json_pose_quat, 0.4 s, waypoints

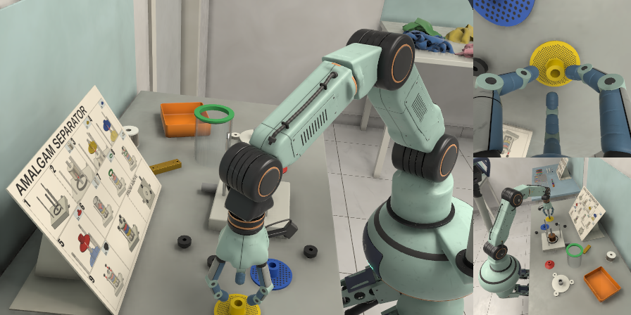R 423 365 55, 0 0 -100, 14 99 0, 40, tips 0 -28 146, 25 14 147, -23 14 147. Base. Camera 494 969 685, -7 -86 -51, -100 4 7
{"arm": {"position": [0.423, 0.365, 0.055], "rotation": [0.000, 0.072, 0.997, 0.001], "gripper": 0.040, "thumb": [0.000, -0.028, 0.146], "index": [0.025, 0.014, 0.147], "middle": [-0.023, 0.014, 0.147]}, "base": [0.000, 0.000, 0.000]}

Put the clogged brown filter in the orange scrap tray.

{"arm": {"position": [0.411, 0.305, 0.125], "rotation": [-0.002, 0.072, 0.997, 0.000], "gripper": 0.055, "thumb": [0.000, -0.036, 0.147], "index": [0.031, 0.018, 0.147], "middle": [-0.031, 0.018, 0.147]}, "base": [0.000, -0.001, 0.000]}
